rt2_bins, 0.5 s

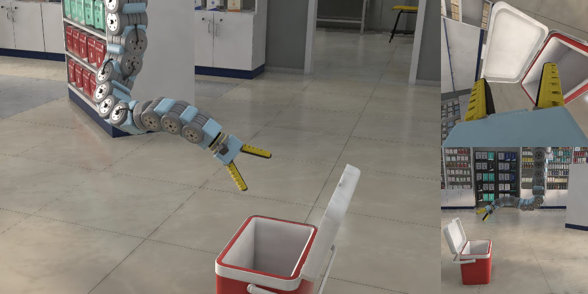R 634 -180 556, 80 14 -58, -40 -60 -69, 92. Base. Camera 1057 -1634 1166, -33 88 -33, 94 35 2

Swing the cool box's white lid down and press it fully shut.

0 208 159 141 166 155 81 97 128 128 128
